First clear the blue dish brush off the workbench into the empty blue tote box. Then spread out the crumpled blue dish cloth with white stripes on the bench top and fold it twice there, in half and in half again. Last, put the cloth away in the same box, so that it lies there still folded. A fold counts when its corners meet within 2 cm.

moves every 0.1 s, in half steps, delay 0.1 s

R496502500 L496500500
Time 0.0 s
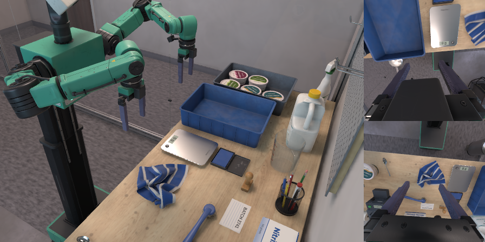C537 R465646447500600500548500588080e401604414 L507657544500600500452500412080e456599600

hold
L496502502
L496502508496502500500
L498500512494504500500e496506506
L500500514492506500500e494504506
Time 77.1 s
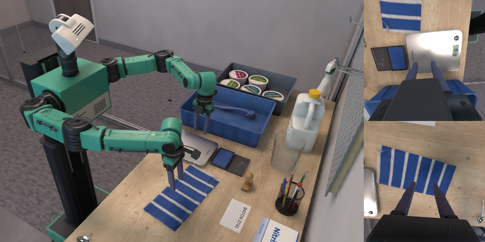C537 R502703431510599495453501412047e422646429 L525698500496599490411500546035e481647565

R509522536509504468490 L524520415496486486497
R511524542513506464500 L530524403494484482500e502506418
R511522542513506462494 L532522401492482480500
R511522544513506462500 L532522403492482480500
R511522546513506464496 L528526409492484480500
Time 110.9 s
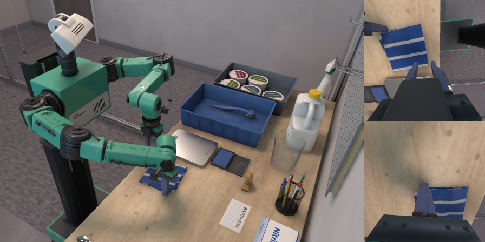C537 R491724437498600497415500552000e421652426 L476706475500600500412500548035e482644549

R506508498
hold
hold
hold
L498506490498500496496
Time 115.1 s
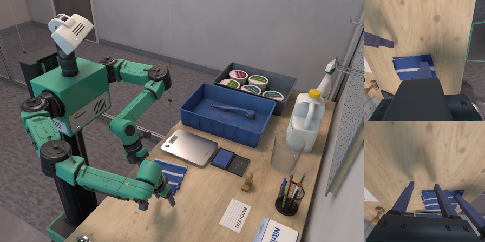C537 R491720425521591535414500552060e408659415 L474723453534592481419539544000e478651531

R490500488520502488500
hold
R494502500504500500500
hold
hold
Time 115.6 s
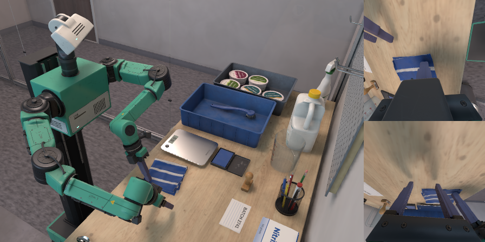C537 R490719423528584547415499552060e402664412 L474723453534592481419539544000e478651531

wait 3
R496500502
hold
hold
R496502500
hold
R502500502500500496500
R512498506500500494500
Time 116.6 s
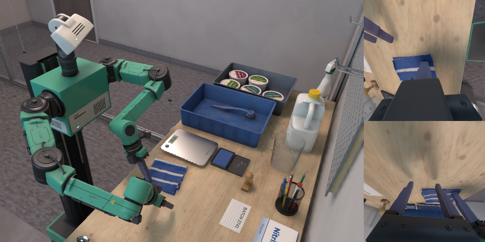C537 R490719423528584547415499552060e402664412 L474723453534592481419539544000e478651531

R532492509502498486500
R558486517505496476500
R571484525507496470500
R575482530507498468500
R573484536507498466500
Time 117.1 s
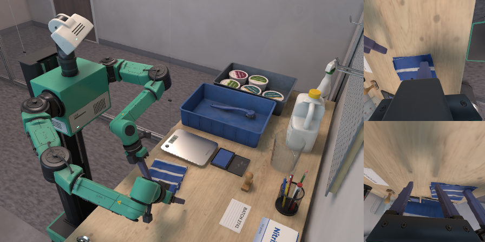C537 R502716427540577550414511550060e407666416 L474723453534592481419539544000e478651531

R567492543505498466500
R561496551505498466500
R557498557507498466500
R545500551505500470500
R529500533504500480500
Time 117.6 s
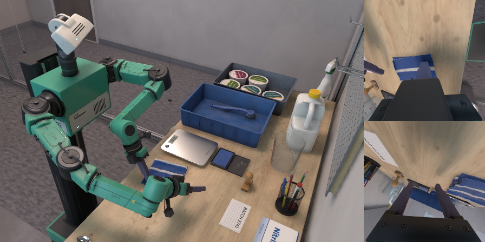C537 R521713439559559556419534549060e415673424 L474723453534592481419539544000e478651531

R512500518502500488500
hold
hold
hold
hold
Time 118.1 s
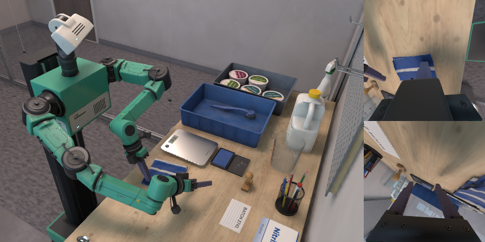C537 R526713444564552557423541549060e417676427 L474723453534592481419539544000e478651531

hold
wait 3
R484500500498500506488
R474502503494500514460
R454506503489500530460
R436508501483502542471
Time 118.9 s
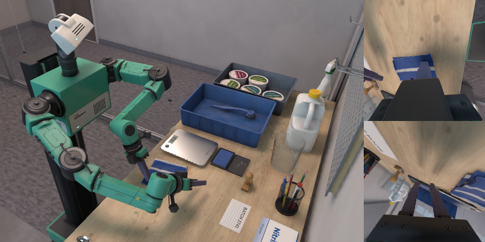C537 R523714444560558555420537548020e415675425 L474723453534592481419539544000e478651531

R426510500481502548500e506440486
R424510500479502550500
R424508498479502552500
R424508498479502552500
R430510497481500548500
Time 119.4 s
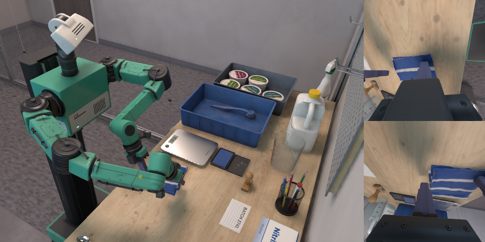C537 R505716444528587541412506547000e414660420 L474723453534592481419539544000e478651531

R438512499483500542500
R458520503487500526500
R478528502492500512500
R490528502496498504500
R496522500496498500500
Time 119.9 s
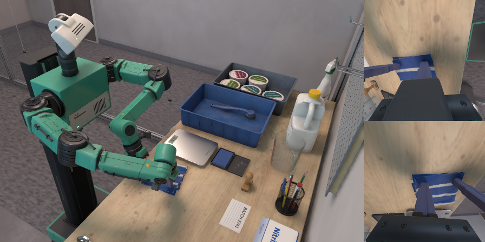C537 R495721444505595530413489548000e418656424 L474723453534592481419539544000e478651531

R502514496496500498500
R508506494498500496500
R512504492498500494500
R516504492498500494500
R518504490496500494500
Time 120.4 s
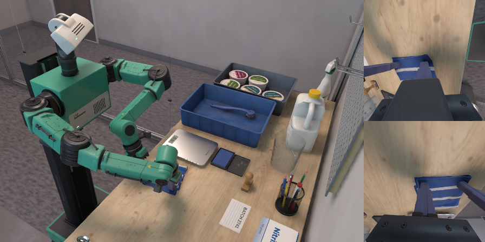C537 R497723443507596528412493547000e420657425 L474723453534592481419539544000e478651531

R518504490496500494500
R518504490498500492500
R516500490498500492500
R512486486
R506474480500500496516
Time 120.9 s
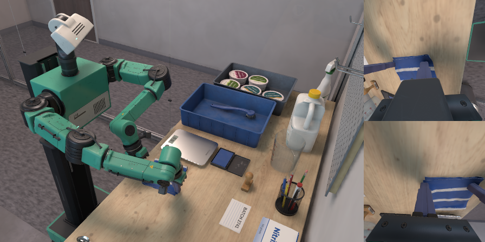C537 R503723440512596525412499547000e422658429 L474723453534592481419539544000e478651531

R483474464508502494500
R459482443516504490535
R442490429522504488500
R438498427526504485519
R438502429526504487500
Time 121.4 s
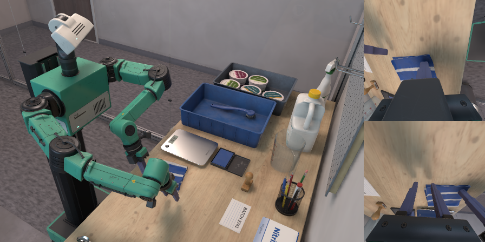C537 R496717426521591536413500550050e413658419 L474723453534592481419539544000e478651531

R443500433524504487506
R457500451518502490500
R471502471510502494500
R486502488
hold
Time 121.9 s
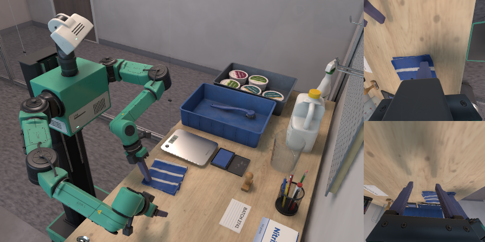C537 R485717414530582549415500552060e399663410 L474723453534592481419539544000e478651531

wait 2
R496502500
L496502500
L496498500
L496490502502500504521
L496476506506500512500
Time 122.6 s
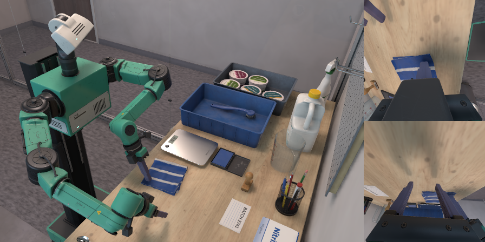C537 R485717413530582549415500552060e398663410 L474723453534592482419539544000e478650531

L498474520510494522531
L501484538517484534500
L501500548519478540503
L501512548517478540500
L501522536513484528500
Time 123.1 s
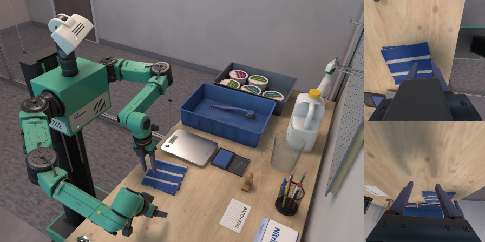C537 R485717413530582549415500552060e398663410 L474718460512599494409514539034e480649536

L498532518506492512500
L496532504
L498522500
L498512500500500500466
L498512500
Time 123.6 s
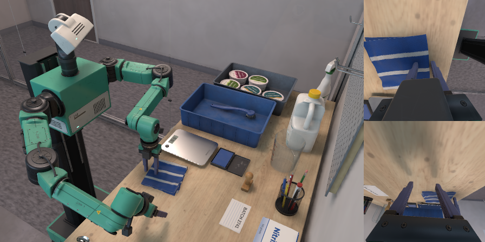C537 R485717413530582549415500552060e398663410 L475724465500600500405500532034e481653538

R498504500
L494512500
L498506500
L500496498
L508474496
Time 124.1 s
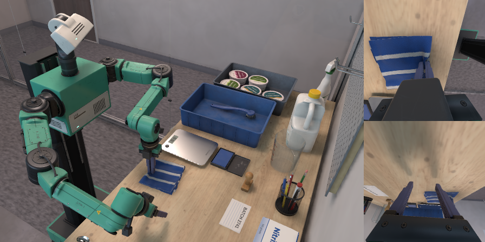C537 R485718413530582549415500552060e398663410 L475724465500600500405500532003e481653538

L516444494
L520426492e496462494
L522424490
L530422481500504498500
L539422475500508500500
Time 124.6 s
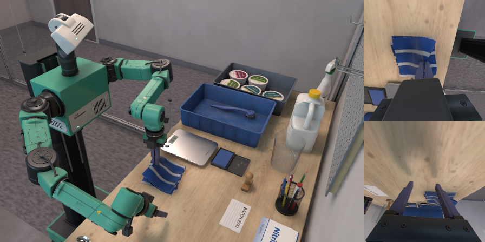C537 R485717413530582549415500552060e398663410 L481707463500600500405500532003e480646538

L545422469500512500500
L549422467500514498500
L547424467500514498500
L545426467500512498500
L539438471500510496500
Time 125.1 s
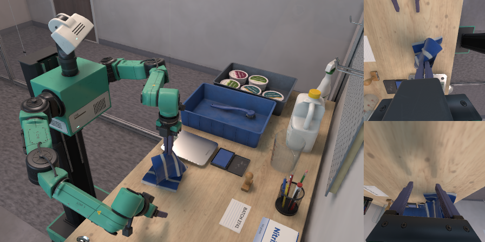C537 R485718413530582549415500552060e398663410 L494685454498600500410499543003e474639527

L526458481500508496500
L514476490
L504492498500502498500
hold
hold
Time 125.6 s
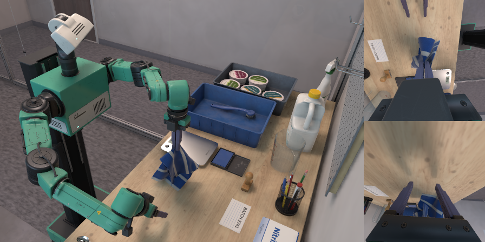C537 R485718413530582549415500552060e398663410 L500677450499600500412499548003e463636513

hold
hold
L490504506
hold
hold
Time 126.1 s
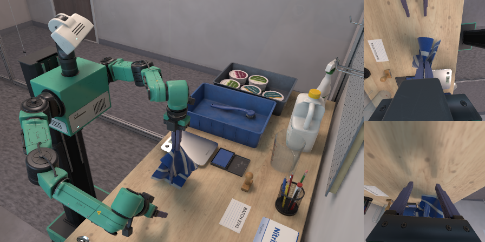C537 R485718413530582549415500552060e398663410 L500677450500600500412500548003e464636513

hold
L490504504
hold
hold
hold
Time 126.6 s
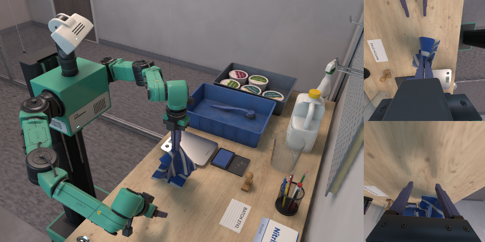C537 R485718413530582549415500552060e398663410 L500677450500600500412500548003e465636514

L494502504
hold
hold
hold
hold
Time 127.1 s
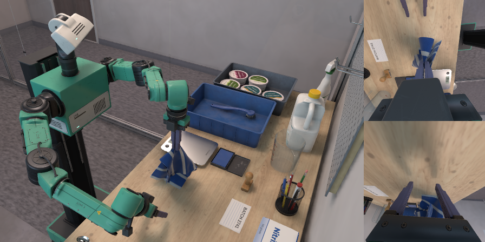C537 R485718413530582549415500552060e398663410 L500677450500600500412500548003e465636514

hold
hold
hold
hold
hold
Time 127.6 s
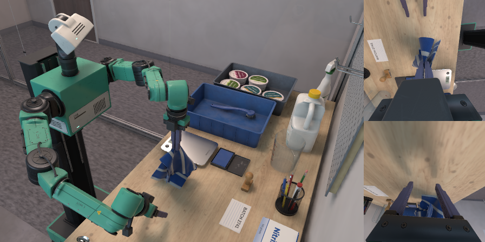C537 R485718413530582549415500552060e398663410 L500677450500600500412500548003e465636514

hold
hold
hold
hold
hold
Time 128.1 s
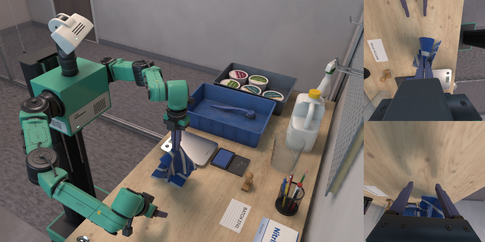C537 R485718413530582549415500552060e398663410 L500677450500600500412500548003e465636514

hold
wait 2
R490496510506502500497
R484492522510506500491
R475482541520512498500
R467472559528518495493
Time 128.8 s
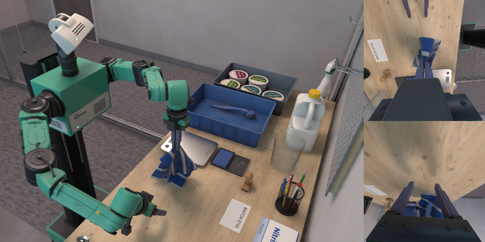C537 R485717415530581551415499553057e396663409 L500677450500600500412500548003e465636514

R461466567532520495500
R461464567534520495493
R465468565536518495500
R471474563536518495500
R483488560534520495500
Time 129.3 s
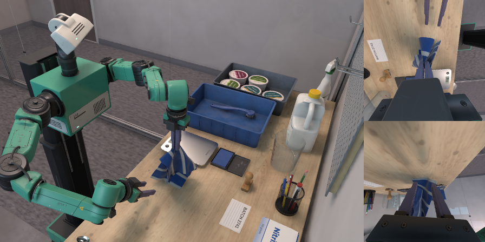C537 R476708433544562564426485566037e376665405 L500677450500600500412499548003e465636514

R495500558532518495500
R501506542524512497500
R503508524514508498500
hold
R498502502502502500500
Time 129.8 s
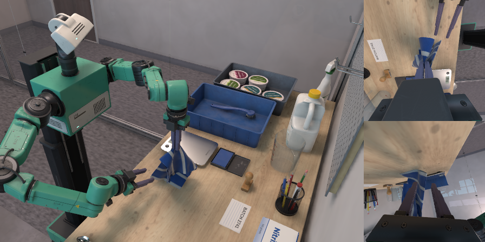C537 R475707445555546570435471570037e369668405 L500677450500600500412500548003e464636514

R496500500502500500500
R496502500
hold
hold
hold
